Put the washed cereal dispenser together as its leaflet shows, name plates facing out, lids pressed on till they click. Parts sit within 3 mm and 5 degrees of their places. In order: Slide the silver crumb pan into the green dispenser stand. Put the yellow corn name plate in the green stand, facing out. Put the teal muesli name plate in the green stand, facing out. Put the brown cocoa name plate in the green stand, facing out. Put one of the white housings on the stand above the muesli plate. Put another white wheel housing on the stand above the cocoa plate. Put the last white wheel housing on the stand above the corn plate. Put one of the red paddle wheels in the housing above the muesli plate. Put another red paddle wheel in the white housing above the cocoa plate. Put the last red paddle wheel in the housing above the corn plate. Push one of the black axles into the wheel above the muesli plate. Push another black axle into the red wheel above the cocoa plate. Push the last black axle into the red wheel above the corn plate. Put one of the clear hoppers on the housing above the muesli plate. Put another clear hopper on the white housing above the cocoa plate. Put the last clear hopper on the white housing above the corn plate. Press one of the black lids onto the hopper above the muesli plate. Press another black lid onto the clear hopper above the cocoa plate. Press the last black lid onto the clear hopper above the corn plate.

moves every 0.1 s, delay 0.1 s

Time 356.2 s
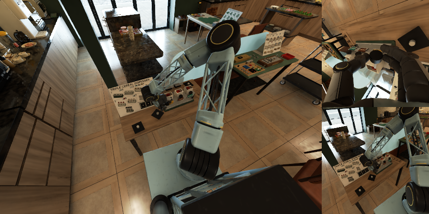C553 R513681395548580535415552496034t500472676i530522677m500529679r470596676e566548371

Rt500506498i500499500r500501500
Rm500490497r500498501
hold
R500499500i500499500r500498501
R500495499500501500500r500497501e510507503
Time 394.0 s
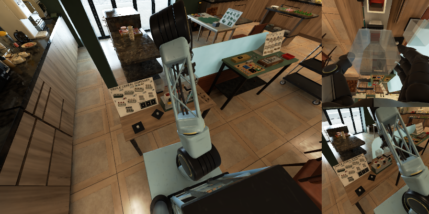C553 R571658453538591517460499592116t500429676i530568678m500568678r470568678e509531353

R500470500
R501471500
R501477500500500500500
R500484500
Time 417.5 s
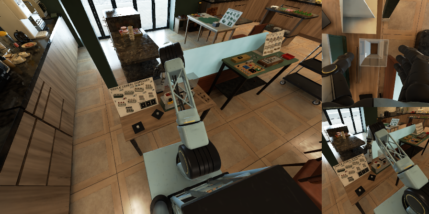C553 R496685484476597490461500592122t500426676i530572678m500571678r470571678e514571386

hold
R500500500
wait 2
R500508498
R500516496
R500522496
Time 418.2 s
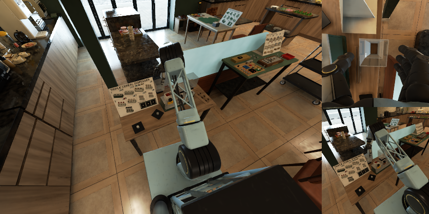C553 R496686484476597490461500592122t500426676i530572678m500571678r470571678e514572386

R500522498
R500522499
R500521500
R500515500
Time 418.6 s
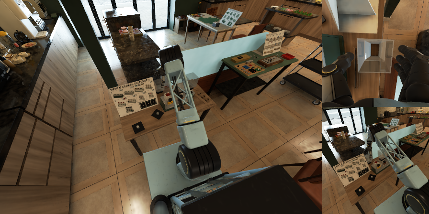C553 R496695483476597490461500592122t500426676i530572678m500571678r470571678e514576387

R500509500
R500504500
hold
R501500500
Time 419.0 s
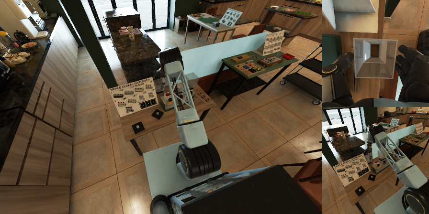C553 R496700483476597490461500592122t500426676i530572678m500571678r470571678e514578389

Rt500504500i500498500m500496500r500497500
Rt500506500i500496500m500495500r500495500
Rt500505500m500495500
Ri500496500m500494500r500495500
Rt500502500i500496500m500494500r500495500
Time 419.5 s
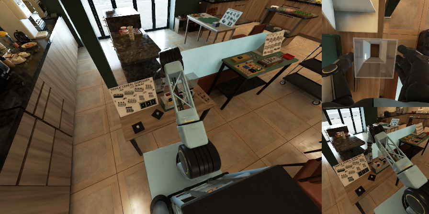C553 R496700483476597490461500592112t500431676i530568678m500567678r470567678e514578389

Rt500502500i500496500m500494500r500495500
Rt500503500i500496500m500494500r500495500
Rt500504500i500496500m500494500r500495500
Rt500504500i500496500m500494500r500495500
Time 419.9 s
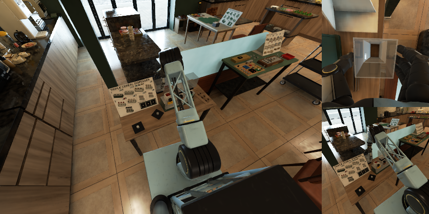C553 R496700483476597490461500592103t500433676i530564678m500559678r470561678e514578389

Rt500504500i500495500m500494500r500495500
Rt500504500i500495500m500495500r500495500
Rt500504500i500495500m500500501r500495500
Rt500505500i500495500m500501500r500495500
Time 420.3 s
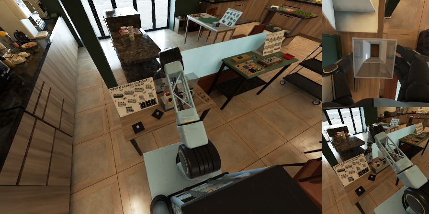C553 R496700483476597490461500592094t500437676i530558678m500554678r470555678e514578389

Rt500500501i500495500r500499500
Rt500499500i500495500
Ri500495500
Rt500508500i500499500m500497500r500497500
Rt500519500i500495500m500492500r500492500
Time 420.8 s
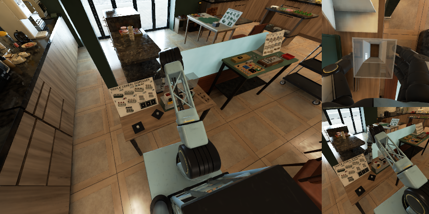C553 R496700483476597490461500592096t500436676i530553678m500555678r470555678e514578389

Rt500528498i500489499m500487499r500487499
R500495500t500528497i500486499m500486499r500485499
R500488500t500528497i500485499m500485499r500484499
R500484500
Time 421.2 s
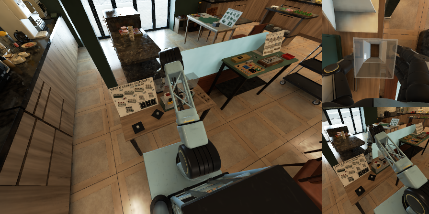C553 R496699483476597490461500592090t500441676i530554678m500554678r470555678e514578388

R500485499
R500490500e497496497
hold
hold
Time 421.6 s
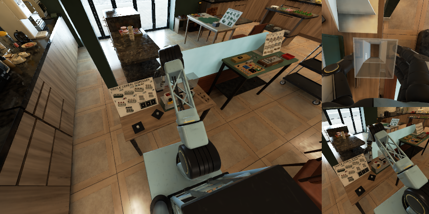C553 R496694483476597490462500592090t500441676i530554678m500554678r470555678e513574387

hold
hold
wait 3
R502489495
R505477490500499500500
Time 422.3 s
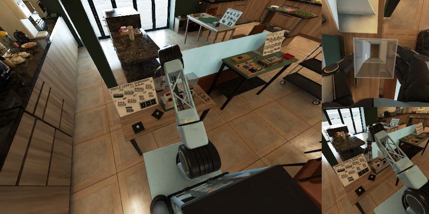C553 R496694483476597490461500592090t500441676i530554678m500554678r470555678e513575387

R508463485
R509457481
R510453479
R510451478
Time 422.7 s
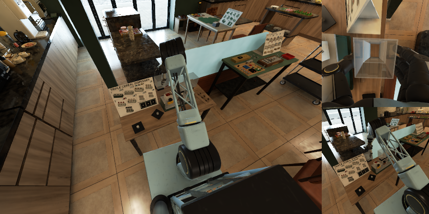C553 R499681477476597490461499592090t500441676i530554678m500554678r470555678e514562381

R511450479e503463475
R511450479e502465474
R511450479e504467474
R511450479e506468473
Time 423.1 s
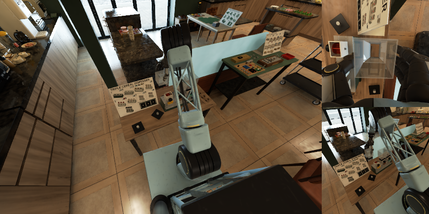C553 R503661468476597491461499592090t500441676i530554678m500554678r470554678e516546370

R512450479e507470473
R511450478e507472472
R511450478e507473472
R511451479e507475473
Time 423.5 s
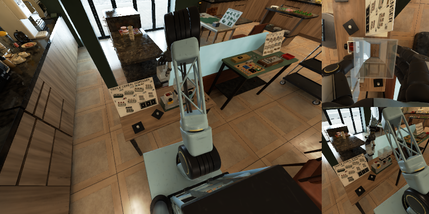C553 R508640459476597491461499592090t500441676i530554678m500554678r470554678e519532358

R510456480e507478475
R510463481e506482477
R509474483
R508483484500499500500
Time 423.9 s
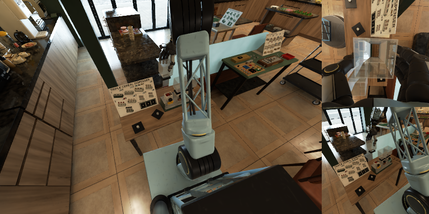C553 R512622451476597491461499592090t500441676i530554678m500554678r470554678e521522347

R507492486
R507498486
R509508482
R512518477
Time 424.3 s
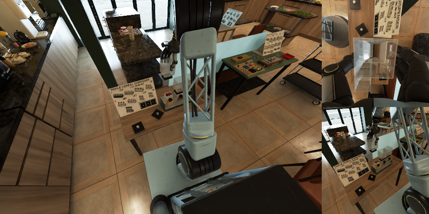C553 R515618444476597491460499592090t500441676i530554678m500554678r470554678e523518340

R513530475
R512539476
R509546482
R506546489
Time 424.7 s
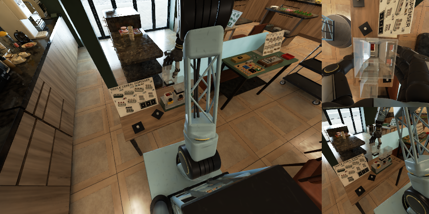C553 R520630435476597491460499592090t500441676i530554678m500554678r470554678e525515337

R503541494
R502533496
R502522497
R501513498
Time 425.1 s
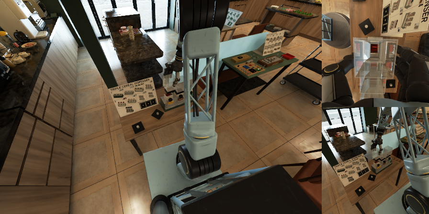C553 R522647431476597490460499592090t500441676i530554678m500554678r470555678e525518341

R500505499
Re496501500
hold
hold
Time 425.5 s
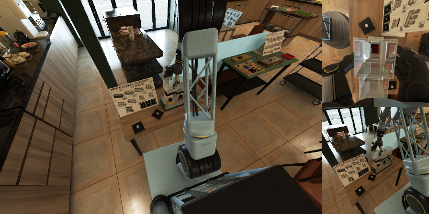C553 R522651431476597491460499592090t500441676i530554678m500554678r470554678e525519343

hold
hold
hold
R496504499
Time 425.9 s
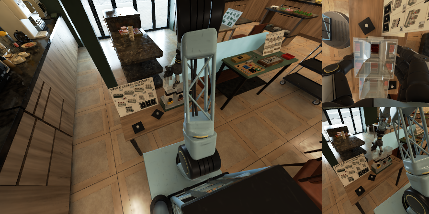C553 R522651431476597491460499592090t500441676i530554678m500554678r470554678e524519343

R493509498
R494510498
R497509499
R500507499
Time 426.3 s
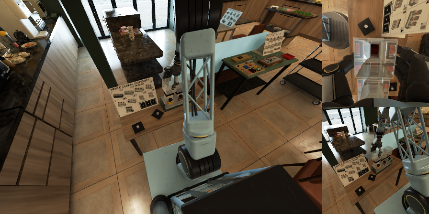C553 R520654430476597491460499592090t500441676i530554678m500554678r470554678e524520344

R500506500
R500503500
hold
hold
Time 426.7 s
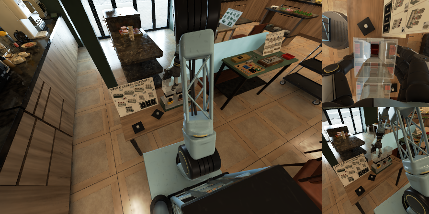C553 R520657430476597490460499592090t500441676i530554678m500554678r470554678e523521345

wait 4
R500502500
R500505500
hold
R500501500t500520499i500488500m500488500r500488500
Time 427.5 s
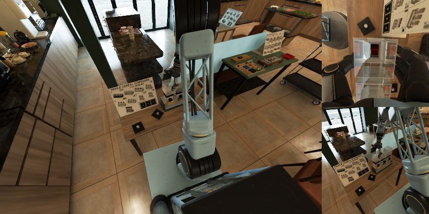C553 R520658430476597491460499592090t500441676i530554678m500554678r470554678e523521345

Rt500507500i500496500m500496500r500496500
Rt500499500i500501500m500501500r500501500
hold
Ri500501500m500501500r500501500
Rt500499500i500501500m500501500r500501500
Rt500498500i500503500m500503500r500503500
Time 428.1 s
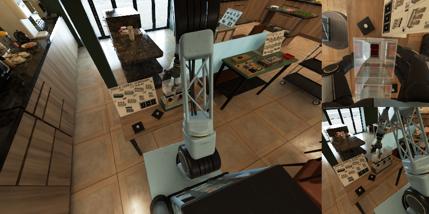C553 R520658430476597491460499592094t500439676i530556678m500556678r470556678e523521346

Rt500494500i500508500m500508500r500508500
Rt500490500i500510500m500510500r500510500
Ri500510500m500510500r500509500
Rt500495500m500506500
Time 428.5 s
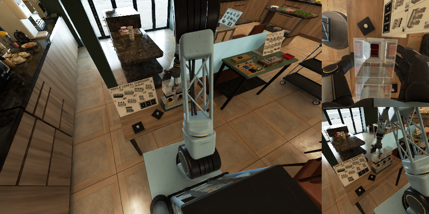C553 R520658430476597491460499592106t500434676i530563679m500563678r470563678e523521346

hold
hold
hold
R500498500
R500488500
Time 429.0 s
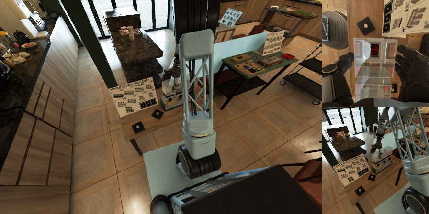C553 R520658430476597491460499592116t500429676i530568678m500568678r470568678e523521346

R501477500
R501469500
R500469500
R499476500
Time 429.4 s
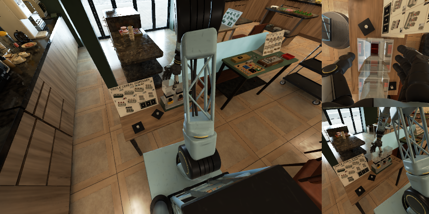C553 R520650430476597491460499592116t500429676i530568678m500568678r470568678e524518342

R500485500
R500493500
hold
hold
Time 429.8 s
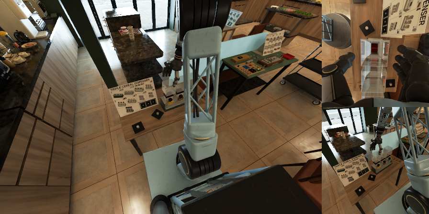C553 R520643430476597491460499592116t500429676i530568678m500568678r470568678e525516338

hold
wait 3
R495493494501500499500t500505500i500498500m500497500r500497500
R491487489501500498500t500509500i500494500m500493500r500493500
R489488487502499498500t500512500i500491500m500490500r500490500
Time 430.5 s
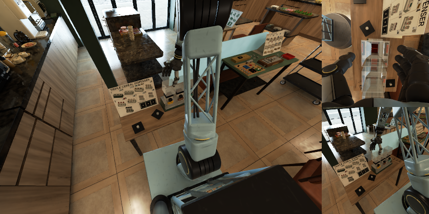C553 R519641428477597491460499592113t500431676i530568678m500567678r470567678e524516336

R491494488501499498500i500489500m500489500r500489500
R487498485501499497500t500506500i500489500m500489500r500489500
R482498480502499496500t500504500i500489500m500489500r500489500
R477500473504498495500t500505500i500489500m500488500r500489500
